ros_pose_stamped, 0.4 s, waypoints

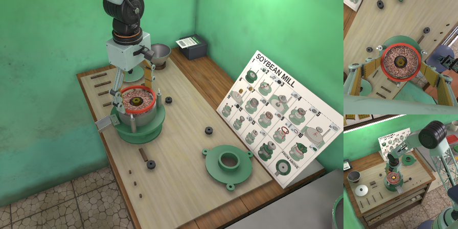R 668 251 174, 0 0 -100, -88 -47 0, 142. Base. Camera 463 -462 835, 31 62 -72, 90 -44 0
pose: {position: {x: 0.6675, y: 0.2512, z: 0.1740}, orientation: {x: 0.857, y: -0.516, z: 0.001, w: 0.002}}
gripper: {position: 0.1420}
base: {forward: 0.0000, left: 0.0000, turn_left: 0.000}

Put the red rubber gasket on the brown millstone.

pose: {position: {x: 0.6673, y: 0.2513, z: 0.1721}, orientation: {x: 0.857, y: -0.515, z: 0.001, w: 0.001}}
gripper: {position: 0.1297}
base: {forward: 0.0001, left: 0.0001, turn_left: 0.000}
